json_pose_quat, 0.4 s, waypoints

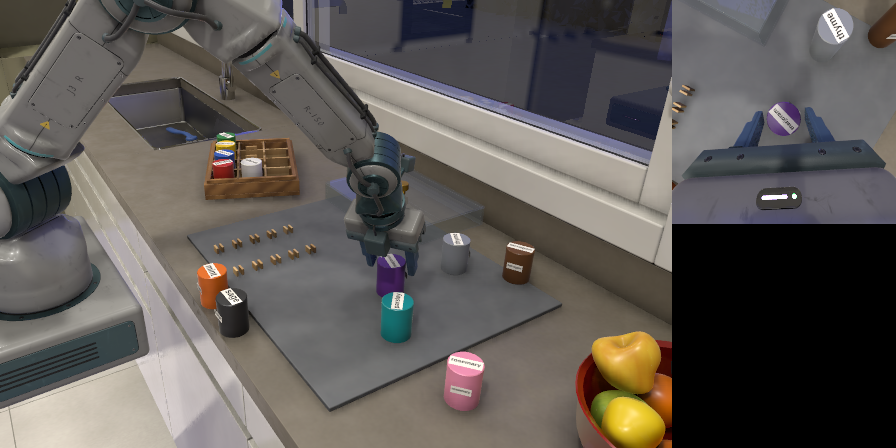R 545 -216 66, 36 22 -91, 52 -85 0, 59. Base. Camera 12 -847 563, 49 74 -46, 83 -56 0
{"arm": {"position": [0.545, -0.216, 0.066], "rotation": [0.058, -0.939, -0.266, -0.209], "gripper": 0.059}, "base": [0.000, 0.000, 0.000]}

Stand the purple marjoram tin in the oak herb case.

{"arm": {"position": [0.545, -0.215, 0.062], "gripper": 0.035}}
